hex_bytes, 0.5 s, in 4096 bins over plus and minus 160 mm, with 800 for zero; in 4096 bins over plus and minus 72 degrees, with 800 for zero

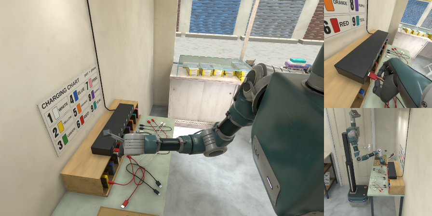R -168 607 572, -44 90 7, 11 -3 99, 2, tips 17 34 106, 18 59 108, 7 43 68, -10 40 60, -21 39 54. Base. Camera 731, 2 54 84, 100 -3 0

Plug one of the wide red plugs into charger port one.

88C7F8828800800800FFF8008008008008008008018017E180180B7F17F980E7E17FE8007FF
